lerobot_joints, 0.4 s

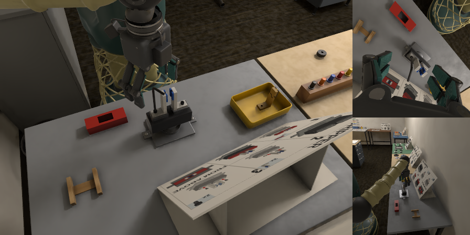R joints 118 31 83 100 -65 -94 -145, 692 -28 195, 0 0 -100, -54 84 0, 95. Torso joints 464. Camera 1069 -88 601, -55 17 -81, 30 96 0
{"j1.pos": 118.1, "j2.pos": 31.0, "j3.pos": 83.4, "j4.pos": 99.5, "j5.pos": -65.1, "j6.pos": -93.9, "j7.pos": -144.7, "grip.pos": 85, "t1.pos": 464.1}

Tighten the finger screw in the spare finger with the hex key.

{"j1.pos": 118.1, "j2.pos": 31.0, "j3.pos": 83.5, "j4.pos": 99.5, "j5.pos": -65.0, "j6.pos": -94.0, "j7.pos": -146.0, "grip.pos": 50, "t1.pos": 464.2}
